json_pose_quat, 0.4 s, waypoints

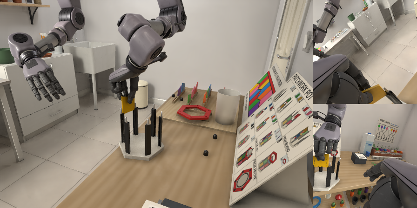R 350 12 183, -16 43 -89, 63 73 24, 96, tips 15 -12 123, 26 105 124, 5 106 125, -16 106 122, -40 102 103. L 268 233 167, -4 -1 -100, 27 96 -2, 0, tips 16 -39 124, 21 -52 125, 5 -53 125, -12 -43 56, -28 -40 51. Base. Camera 827 572 426, -85 -35 -39, -39 92 2
{"right": {"position": [0.350, 0.012, 0.183], "rotation": [0.152, -0.315, -0.919, -0.184], "gripper": 0.096, "thumb": [0.015, -0.012, 0.123], "index": [0.026, 0.105, 0.124], "middle": [0.005, 0.106, 0.125], "ring": [-0.016, 0.106, 0.122], "little": [-0.040, 0.102, 0.103]}, "left": {"position": [0.268, 0.233, 0.167], "rotation": [0.018, -0.137, -0.990, 0.009], "gripper": 0.000, "thumb": [0.016, -0.039, 0.124], "index": [0.021, -0.052, 0.125], "middle": [0.005, -0.053, 0.125], "ring": [-0.012, -0.043, 0.056], "little": [-0.028, -0.040, 0.051]}, "base": [0.000, 0.000, 0.000]}

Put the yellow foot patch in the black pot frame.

{"right": {"position": [0.349, 0.012, 0.183]}, "left": {"position": [0.268, 0.234, 0.160], "rotation": [0.023, -0.137, -0.990, 0.010], "thumb": [0.017, -0.055, 0.118], "index": [0.020, -0.039, 0.120], "middle": [0.005, -0.049, 0.123], "little": [-0.027, -0.039, 0.051]}}
